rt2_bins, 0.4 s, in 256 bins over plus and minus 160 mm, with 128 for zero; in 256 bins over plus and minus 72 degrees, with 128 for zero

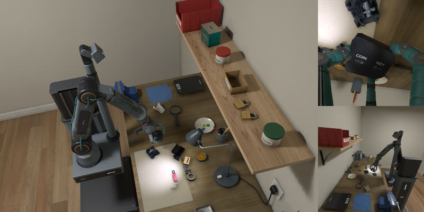R 72 436 126, 4 29 -96, -93 35 7, 72, tips 0 -41 146, 40 23 146, -37 22 146. Camera 1049 348 1469, -67 9 -74, 21 97 -8

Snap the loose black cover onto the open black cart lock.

0 142 104 112 106 130 177 154 128 128 128 128 128 128 128 128 128
